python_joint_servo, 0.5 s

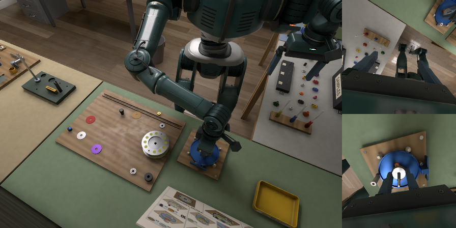R joints 68 9 -84 75 -111 87 -9, 479 8 38, 0 0 -100, 97 -26 0, 34. L joints 98 65 -72 139 -68 103 -102, 279 221 277, 0 0 -100, 0 -100 0, 110. Torso joints 405. Base. Camera 802 -73 681, -58 -10 -81, -19 98 2
right.servo_j([1.195, 0.157, -1.464, 1.314, -1.941, 1.517, -0.162])
right.gripper.move(0.034)
left.servo_j([1.717, 1.127, -1.265, 2.426, -1.192, 1.803, -1.788])
left.gripper.move(0.110)
torso.move(0.405)
base.move(0.000, 0.000, 0.000)

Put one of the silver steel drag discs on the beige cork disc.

right.servo_j([1.195, 0.157, -1.464, 1.315, -1.941, 1.517, -0.162])
right.gripper.move(0.050)
